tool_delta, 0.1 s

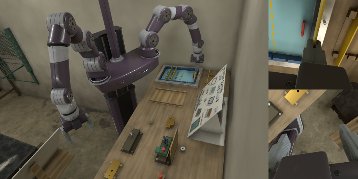R -334 607 540, 0 100 0, -82 0 -58, 94. L 378 813 1276, 1 100 -1, 91 -1 -41, 2. Base. Camera 904, -9 59 80, 99 15 0

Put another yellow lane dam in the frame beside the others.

R500500500 L502455501501500500498 B500500500
